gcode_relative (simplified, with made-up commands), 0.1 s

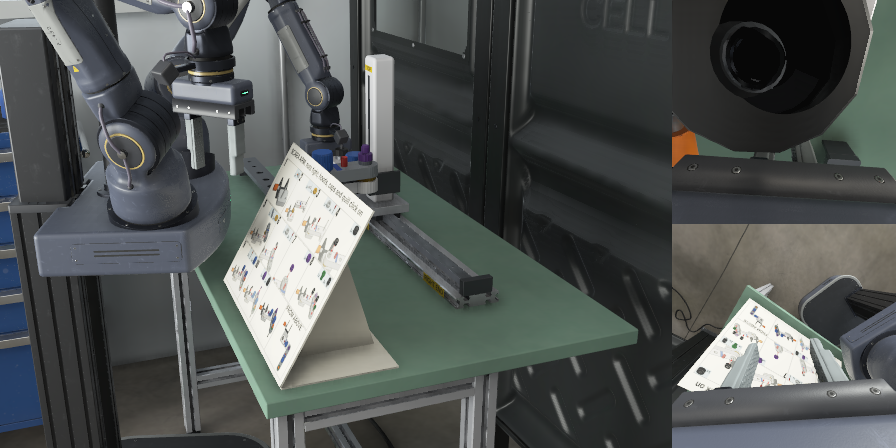R 209 -401 332, 0 0 -100, -84 54 0, 60. L 379 277 70, 0 0 -100, -95 -30 0, 15. Base. Camera 346 -1575 664, 3 94 -34, 100 -3 -2

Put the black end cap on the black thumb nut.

T1 G91 G1 X-0.3 Y0.0 Z0.1
T2 G91 G1 X-1.0 Y-3.9 Z20.5 A0.0 B0.0 C0.0 S6.7
